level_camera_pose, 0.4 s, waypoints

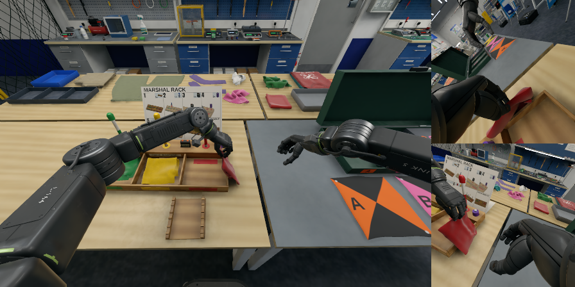R 231 412 349, -42 90 -8, 1 9 100, 44, tips 12 11 105, 18 67 105, 3 68 105, -11 68 102, -23 69 92. L 28 486 418, 0 100 1, -100 0 3, 0, tips 13 -36 103, 18 -48 105, 4 -48 105, -10 -44 103, -24 -45 92. Base. Head 0 45. Camera 636, 0 71 70, 100 0 0
R558603337458590492501509600044t500500500i500500500m500500500r500500500l500500500 L507622355500600501400500503000t500500500i500500500m500500500r500500500l500500500 B500500500 E500500

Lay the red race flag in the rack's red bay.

L496629355500600501400500503000t501488494i499508497m499503499
